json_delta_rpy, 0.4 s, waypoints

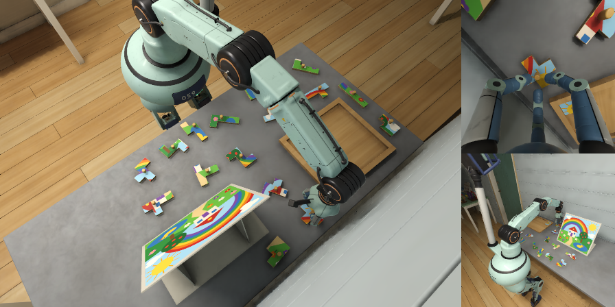R 660 32 51, 0 0 -100, -49 87 0, 25, tips 0 -20 146, 18 10 146, -18 10 146. Base. Camera 681 -294 932, -34 25 -91, 63 78 -2

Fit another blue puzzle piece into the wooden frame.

{"arm": {"position": {"x": 1.8, "y": -2.2, "z": -23.6}, "rotation": {"roll": 0.0, "pitch": -0.4, "yaw": 0.0}, "thumb": {"thumb_x": 0.0, "thumb_y": -0.1, "thumb_z": 0.0}, "index": {"index_x": 0.1, "index_y": 0.0, "index_z": 0.0}, "middle": {"middle_x": 0.4, "middle_y": -0.1, "middle_z": -0.1}}}
